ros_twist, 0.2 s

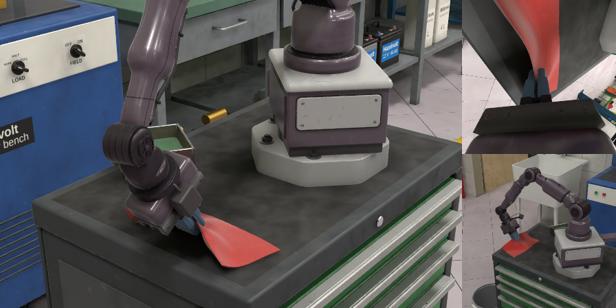R 241 282 905, -39 -40 -83, -58 -59 56, 2. Camera 262 1233 1426, -8 -91 -40, -100 9 -1

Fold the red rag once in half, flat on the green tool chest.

twist: {linear: {x: 0.024, y: 0.020, z: -0.048}, angular: {x: -0.21, y: 0.26, z: 0.00}}
gripper: {position: 0.000}
